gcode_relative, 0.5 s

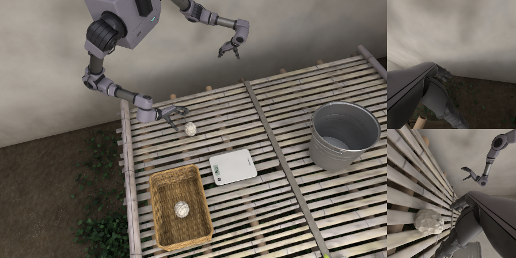R 274 -148 125, 71 10 -70, -7 99 7, 96, tips 15 -10 124, 25 98 127, 5 103 125, -16 104 121, -38 96 106. L 297 470 102, 7 6 -100, 99 -10 7, 96, tips 15 12 123, 26 -105 124, 5 -106 125, -16 -106 122, -40 -102 103. Base. Camera 900 -866 1322, -36 47 -81, 87 47 -12

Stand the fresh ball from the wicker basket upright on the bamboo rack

T1 G91 G1 X48.3 Y-93.3 Z54.1 A-2.6 B5.1 C-14.5 S95.8
